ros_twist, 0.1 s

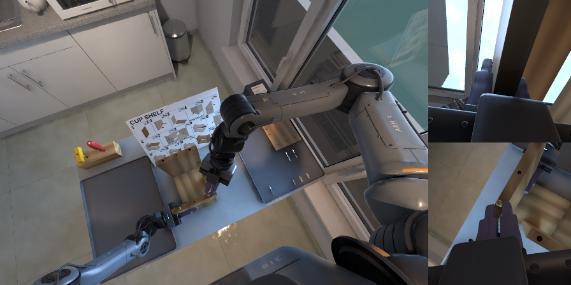R 261 -33 346, -40 42 -82, 77 64 -5, 8. L 248 59 126, 0 -100 2, 100 0 0, 20. Base. Camera 209 -21 962, 30 -13 -94, -40 -92 0

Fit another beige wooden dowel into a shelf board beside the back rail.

right_twist: {linear: {x: -0.020, y: 0.019, z: 0.027}, angular: {x: -0.45, y: -0.44, z: 0.02}}
right_gripper: {position: 0.000}
left_twist: {linear: {x: 0.000, y: 0.000, z: 0.000}, angular: {x: 0.00, y: 0.00, z: 0.00}}
left_gripper: {position: 0.000}
cmd_vel: {linear: {x: 0.000, y: 0.000}, angular: {z: 0.00}}
